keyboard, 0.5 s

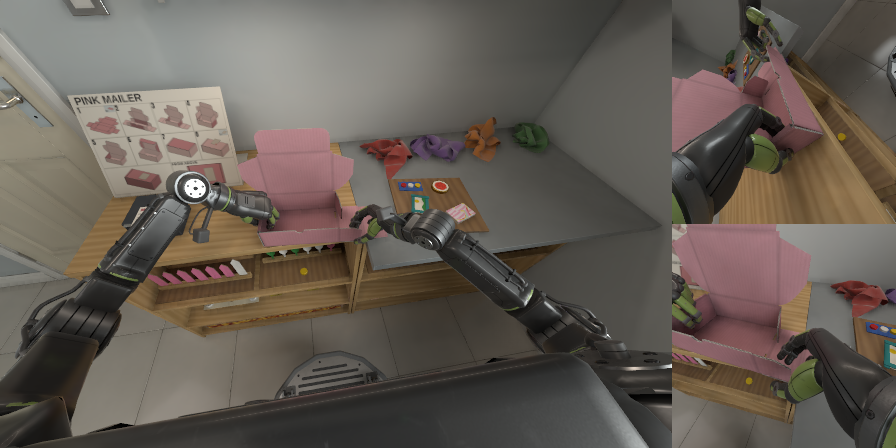R 57 501 363, -58 82 -2, -8 -3 100, 35, tips 15 22 125, 24 72 125, 6 71 125, -10 40 66, -21 39 60. L -204 507 397, -4 96 26, -99 0 -15, 4, tips 15 -37 123, 23 -55 124, 6 -56 123, -10 -43 56, -22 -42 51. Base. Head -8 52. Camera 542, 0 79 62, 100 0 0

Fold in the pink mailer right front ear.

R> f1 x11 thumb 0 6 0 index 0 -7 0 middle 0 -6 0 L> x4
